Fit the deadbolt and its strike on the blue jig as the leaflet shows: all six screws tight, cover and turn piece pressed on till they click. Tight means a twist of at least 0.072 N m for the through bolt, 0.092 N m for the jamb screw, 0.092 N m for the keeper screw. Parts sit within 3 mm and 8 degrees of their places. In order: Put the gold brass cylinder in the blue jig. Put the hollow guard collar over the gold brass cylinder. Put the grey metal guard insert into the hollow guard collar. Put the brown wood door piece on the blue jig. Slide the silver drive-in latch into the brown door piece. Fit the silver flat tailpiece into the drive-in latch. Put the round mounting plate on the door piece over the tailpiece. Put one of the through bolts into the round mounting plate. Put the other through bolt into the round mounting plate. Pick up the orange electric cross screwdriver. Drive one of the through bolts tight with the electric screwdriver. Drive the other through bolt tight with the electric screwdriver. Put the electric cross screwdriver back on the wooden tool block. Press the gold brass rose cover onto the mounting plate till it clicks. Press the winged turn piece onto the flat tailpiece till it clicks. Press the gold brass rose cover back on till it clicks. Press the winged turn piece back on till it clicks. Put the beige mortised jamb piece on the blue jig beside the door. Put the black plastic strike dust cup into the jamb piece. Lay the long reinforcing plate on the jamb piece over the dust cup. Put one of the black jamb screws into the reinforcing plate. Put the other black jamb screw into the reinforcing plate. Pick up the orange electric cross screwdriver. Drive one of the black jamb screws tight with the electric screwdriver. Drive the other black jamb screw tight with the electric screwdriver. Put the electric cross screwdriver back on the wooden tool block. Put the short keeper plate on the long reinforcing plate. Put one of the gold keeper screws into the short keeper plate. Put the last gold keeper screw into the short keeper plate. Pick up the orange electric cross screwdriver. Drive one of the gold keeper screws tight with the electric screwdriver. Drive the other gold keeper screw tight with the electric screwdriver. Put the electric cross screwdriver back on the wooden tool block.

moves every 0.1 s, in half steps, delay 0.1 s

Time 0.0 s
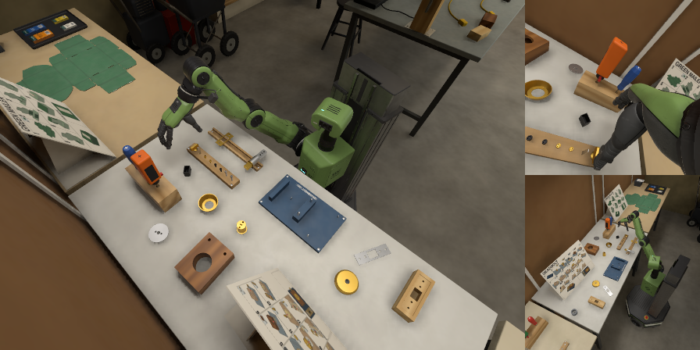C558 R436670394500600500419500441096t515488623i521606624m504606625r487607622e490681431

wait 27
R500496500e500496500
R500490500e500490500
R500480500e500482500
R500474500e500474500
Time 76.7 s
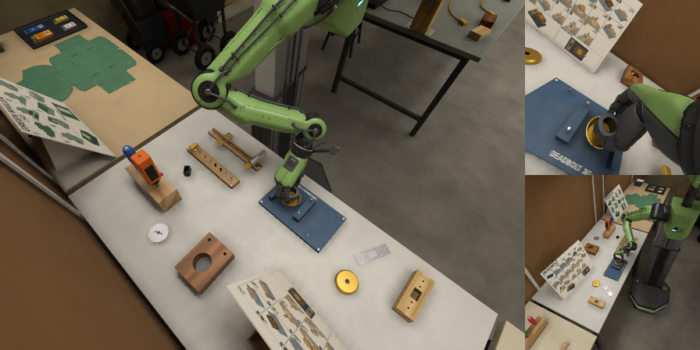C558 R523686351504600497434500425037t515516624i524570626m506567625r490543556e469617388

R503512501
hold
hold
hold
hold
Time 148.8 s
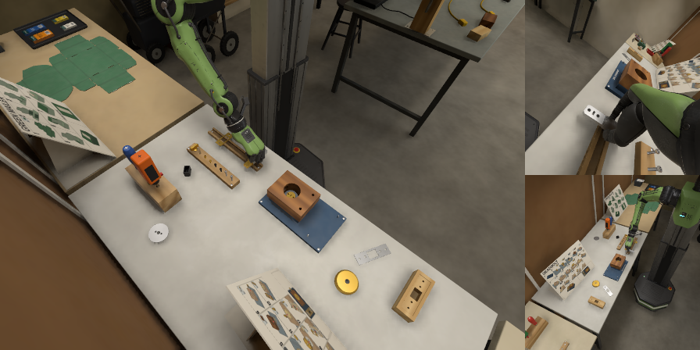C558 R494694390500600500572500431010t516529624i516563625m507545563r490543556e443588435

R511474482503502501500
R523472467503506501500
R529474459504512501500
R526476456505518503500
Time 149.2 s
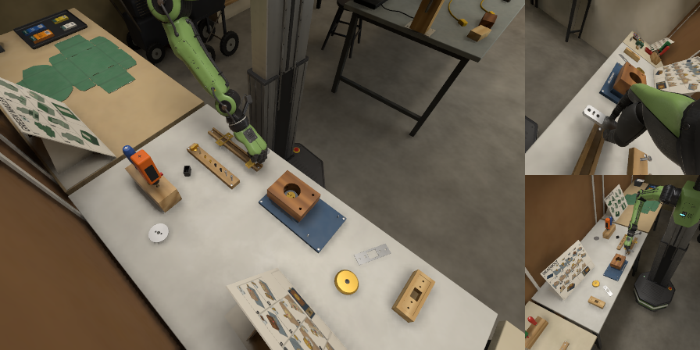C558 R497689386500600501570501429010t516529624i516563625m507545563r490543556e443585431

R521480460506524505500
R514482466506526505500
R509484474505526503500
R505486477505528503500
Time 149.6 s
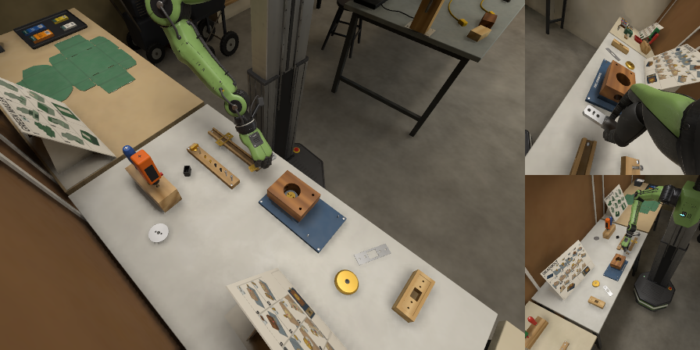C558 R501684378498600505555505417010t516529624i516563625m507545563r490543556e443584424

R502488480505528503500
R501488483503528503500
R500488485503528503500
R498486486503528503500
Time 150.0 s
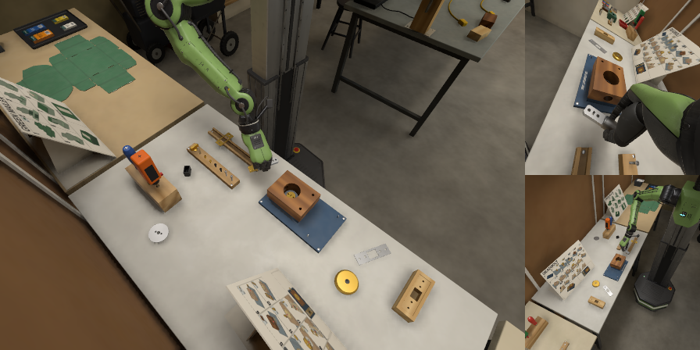C558 R501682374497600508536509407010t516529624i516563625m507545563r490543556e444584422

R498486486501528504500
R498488488501528502500
R498488492501528502500
R496488493501528502500
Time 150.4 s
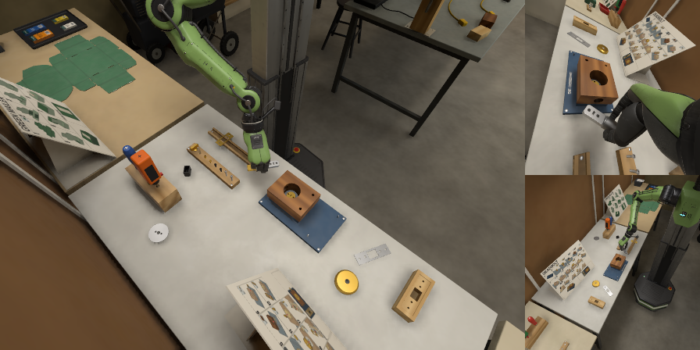C558 R500679372498599510517510402010t516529624i516563625m507545563r490543556e444585421

R494486494499528503500
R494486494499528503500
R492486494499528503500
R492488496498528501500
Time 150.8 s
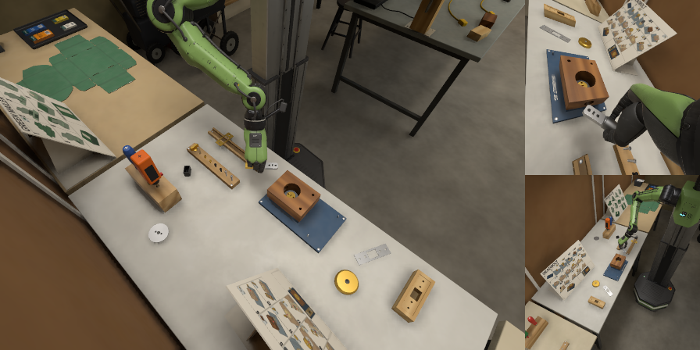C558 R499677370498600510499510400010t516529624i516563625m507545563r490543556e445586420

R491486499496528501500
R491484499496528501500
R489484499496528501500t501518494
R490486501496528501500
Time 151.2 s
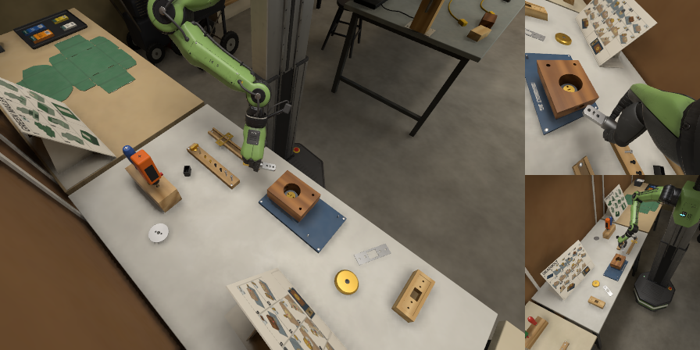C558 R497674370500600508478508403010t516529624i516563625m507545563r490543556e445586420

R490486503494528502500
R489484506494528502500
R489482506494528502500
R490482507494528502500i502482493
